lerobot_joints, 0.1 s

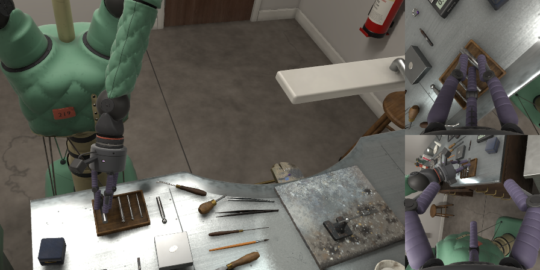R joints 37 -25 30 129 69 48 62, 390 -227 230, 65 58 -49, 50 -81 -29, 102. L joints -12 9 58 82 62 -11 96, 591 22 54, 59 -23 -77, -40 -92 -3, 19. Torso joints 280. Camera 1108 7 873, -61 29 -74, 31 95 11
{"right_j1.pos": 36.8, "right_j2.pos": -25.5, "right_j3.pos": 30.2, "right_j4.pos": 129.5, "right_j5.pos": 69.3, "right_j6.pos": 47.9, "right_j7.pos": 62.2, "right_grip.pos": 100, "left_j1.pos": -11.9, "left_j2.pos": 9.4, "left_j3.pos": 58.3, "left_j4.pos": 82.3, "left_j5.pos": 62.0, "left_j6.pos": -11.1, "left_j7.pos": 96.3, "left_grip.pos": 19, "t1.pos": 280.0}

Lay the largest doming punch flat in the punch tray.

{"right_j1.pos": 36.8, "right_j2.pos": -25.5, "right_j3.pos": 30.2, "right_j4.pos": 129.5, "right_j5.pos": 69.3, "right_j6.pos": 47.9, "right_j7.pos": 62.1, "right_grip.pos": 100, "left_j1.pos": -11.7, "left_j2.pos": 8.7, "left_j3.pos": 60.4, "left_j4.pos": 80.8, "left_j5.pos": 60.6, "left_j6.pos": -10.6, "left_j7.pos": 97.3, "left_grip.pos": 11, "t1.pos": 280.0}
